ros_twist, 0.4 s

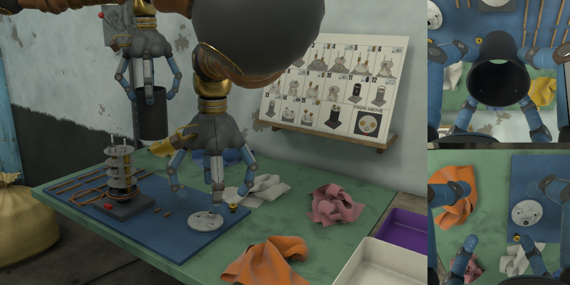R 512 -324 169, 0 0 -100, 71 71 0, 112, tips 0 -66 179, 65 0 178, 0 66 178, -65 0 178. L 649 8 315, 1 0 -100, -70 71 -1, 82, tips 0 50 178, 50 -1 179, 0 -52 179, -51 0 178. Base. Camera -64 -776 540, 74 58 -33, 61 -79 0

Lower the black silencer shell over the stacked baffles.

right_twist: {linear: {x: 0.000, y: 0.000, z: 0.000}, angular: {x: 0.00, y: 0.00, z: 0.00}}
right_gripper: {position: 0.112}
right_thumb: {thumb_x: 0.000, thumb_y: 0.000, thumb_z: 0.000}
right_index: {index_x: 0.000, index_y: 0.000, index_z: 0.000}
right_middle: {middle_x: 0.000, middle_y: 0.000, middle_z: 0.000}
right_ring: {ring_x: 0.000, ring_y: 0.000, ring_z: 0.000}
left_twist: {linear: {x: -0.198, y: -0.008, z: 0.102}, angular: {x: 0.00, y: 0.00, z: 0.00}}
left_gripper: {position: 0.067}
left_thumb: {thumb_x: 0.000, thumb_y: 0.000, thumb_z: 0.000}
left_index: {index_x: 0.000, index_y: 0.000, index_z: 0.000}
left_middle: {middle_x: 0.000, middle_y: 0.000, middle_z: 0.000}
left_ring: {ring_x: 0.000, ring_y: 0.000, ring_z: 0.000}
cmd_vel: {linear: {x: 0.000, y: 0.000}, angular: {z: 0.000}}
